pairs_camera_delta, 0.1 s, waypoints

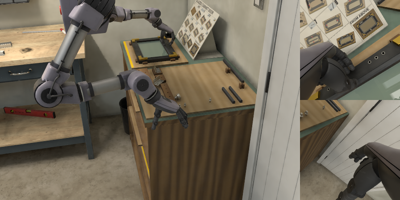R 72 96 1313, 5 91 42, 97 -14 19, 96, tips 15 -12 123, 26 105 124, 5 106 125, -16 106 122, -40 102 103. L 112 -361 2165, 4 86 50, -98 12 -14, 21, tips 15 -28 125, 22 -65 125, 5 -65 126, -11 -40 66, -27 -37 59. Base. Camera 843, -4 -86 -51

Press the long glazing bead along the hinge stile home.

R: position x=+0 y=+0 z=+0 rotation rx=+0.2 ry=+0.0 rz=-0.1 | L: position x=-1 y=-6 z=-4 grip=+1 thumb thumb_x=-1 thumb_y=-1 thumb_z=+0 index index_x=+0 index_y=-2 index_z=+0 middle middle_x=+0 middle_y=+0 middle_z=+0 ring ring_x=+0 ring_y=+0 ring_z=-1 little little_x=+0 little_y=+0 little_z=-1 | base forward=+0 left=+0 turn_left=+0.0
